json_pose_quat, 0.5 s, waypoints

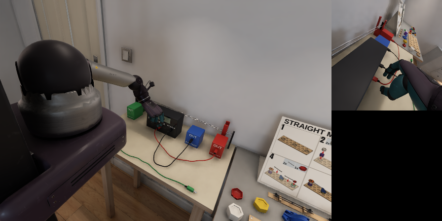R 535 13 88, 12 -1 -99, -12 -99 -1, 28, tips 15 25 124, 23 68 126, 6 68 125, -10 41 60, -22 40 54. Base. Camera -133 -303 582, 81 32 -49, 42 -90 10
{"arm": {"position": [0.535, 0.013, 0.088], "rotation": [0.000, 0.996, -0.061, 0.059], "gripper": 0.028, "thumb": [0.015, 0.025, 0.124], "index": [0.023, 0.068, 0.126], "middle": [0.006, 0.068, 0.125], "ring": [-0.010, 0.041, 0.060], "little": [-0.022, 0.040, 0.054]}, "base": [0.000, 0.000, 0.000]}

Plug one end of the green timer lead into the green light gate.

{"arm": {"position": [0.465, 0.061, 0.103], "rotation": [-0.016, 0.973, 0.227, 0.050], "gripper": 0.027, "thumb": [0.015, 0.026, 0.124], "index": [0.024, 0.067, 0.126], "ring": [-0.010, 0.041, 0.064], "little": [-0.022, 0.040, 0.058]}}
